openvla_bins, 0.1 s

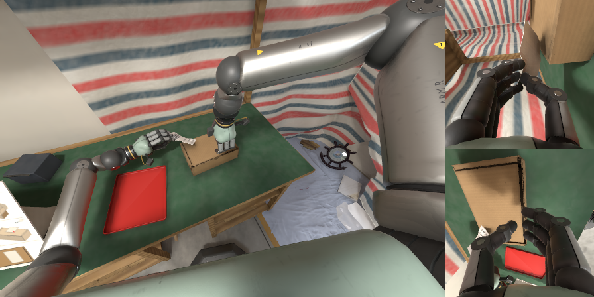R -9 -15 597, -10 49 87, 44 80 -40, 7, tips 0 -13 145, 23 12 147, 0 12 147, -23 12 147. L -237 -52 662, 82 -42 39, -13 54 83, 0, tips 0 9 143, 23 -1 145, 0 -4 146, -23 1 144. Base. Head -10 50. Camera 1352, 0 -64 -77

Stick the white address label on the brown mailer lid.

127 126 128 126 129 127 38 128 126 128 128 131 128 128 131 128 128 130 128 127 126 127 128 128 128 1 128 128 128 128 128 128 128 128 128 128 128 128 128 128 128 128 128
